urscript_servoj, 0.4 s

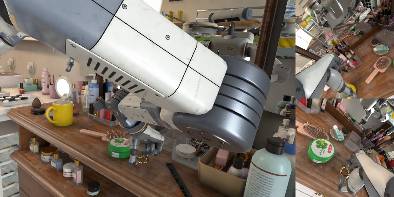R joints 54 43 -88 110 -160 69 -99, 442 -111 20, 1 -1 -100, 100 0 1, 22, tips 17 22 106, 17 72 107, 6 45 64, -10 42 57, -22 41 52. L joints 49 45 -25 113 47 -100 34, 483 222 250, 0 0 -100, -100 0 0, 72, tips 15 12 123, 15 -106 124, 6 -43 74, -10 -40 66, -21 -39 59. Torso joints 580. Camera 20 -411 325, 80 56 -22, 59 -80 8
servoj([0.9467, 0.7521, -1.5344, 1.9140, -2.8001, 1.1997, -1.7347]) # right
rq_move(198) # right
set_thumb([0.017, 0.022, 0.106]) # right
set_index([0.017, 0.072, 0.107]) # right
set_middle([0.006, 0.045, 0.064]) # right
set_ring([-0.010, 0.042, 0.057]) # right
set_little([-0.022, 0.041, 0.052]) # right
servoj([0.8619, 0.7909, -0.4439, 1.9737, 0.8187, -1.7449, 0.6007]) # left
rq_move(64) # left
set_thumb([0.015, 0.012, 0.123]) # left
set_index([0.015, -0.106, 0.124]) # left
set_middle([0.006, -0.043, 0.074]) # left
set_ring([-0.010, -0.040, 0.066]) # left
set_little([-0.021, -0.039, 0.059]) # left
set_torso([0.580])

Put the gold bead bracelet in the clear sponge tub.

servoj([1.1088, 0.7049, -1.4659, 1.8463, -2.6141, 1.2500, -1.8777]) # right
rq_move(237) # right
set_thumb([0.017, 0.024, 0.106]) # right
set_index([0.018, 0.068, 0.107]) # right
set_ring([-0.010, 0.043, 0.057]) # right
set_little([-0.021, 0.041, 0.052]) # right
rq_move(65) # left
set_index([0.016, -0.106, 0.124]) # left
